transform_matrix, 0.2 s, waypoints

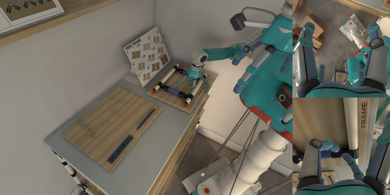R 120 -507 895, 2 -5 -100, 42 91 -4, 15, tips 0 -14 111, 96 0 108, 0 15 112, -93 0 112. L 417 -17 1390, 0 0 -100, 0 -100 0, 126, tips 0 73 123, 73 0 123, 0 -73 123, -73 0 123. Base. Camera 770 129 1616, -33 -64 -70, -89 45 0
right matrix: -0.907 0.421 0.020 0.120 0.420 0.906 -0.051 -0.507 -0.039 -0.038 -0.999 0.895; gripper: 0.015; thumb: 0.000 -0.014 0.111; index: 0.096 0.000 0.108; middle: 0.000 0.015 0.112; ring: -0.093 0.000 0.112
left matrix: 1.000 0.000 -0.003 0.417 0.000 -1.000 0.001 -0.017 -0.003 -0.001 -1.000 1.390; gripper: 0.126; thumb: 0.000 0.073 0.123; index: 0.073 0.000 0.123; middle: 0.000 -0.073 0.123; ring: -0.073 0.000 0.123
base: 0.000 0.000 0.000

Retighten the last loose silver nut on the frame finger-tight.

right matrix: -0.985 0.167 0.032 0.169 0.165 0.985 -0.058 -0.480 -0.041 -0.051 -0.998 0.861; thumb: 0.000 -0.013 0.112; middle: 0.000 0.014 0.112; ring: -0.096 0.000 0.109
left matrix: 1.000 0.000 0.000 0.417 0.000 -1.000 -0.001 -0.018 0.000 0.001 -1.000 1.390
